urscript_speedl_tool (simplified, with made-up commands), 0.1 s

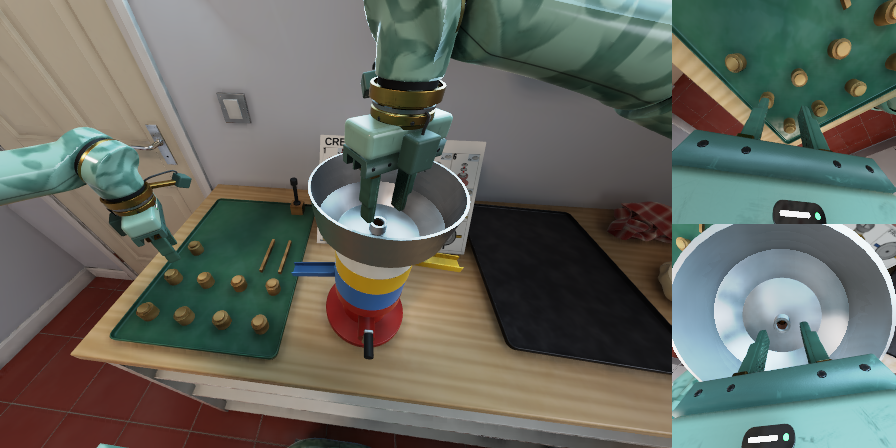R 67 200 246, 0 100 0, 88 0 48, 44. L -357 373 314, 1 100 1, 56 0 -83, 42. Base. Head 6 44. Camera 503, 0 69 72, 100 0 0

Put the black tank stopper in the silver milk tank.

right: speedl(in_tool([-0.066, 0.107, -0.165, 0.00, 0.00, 0.00]), a=5)
right: rq_move(153)
left: speedl(in_tool([0.268, -0.091, -0.001, 0.08, 0.43, -0.56]), a=5)
left: rq_move(158)
set_base([0.000, 0.000, 0.00])
set_head([0.00, 0.00])
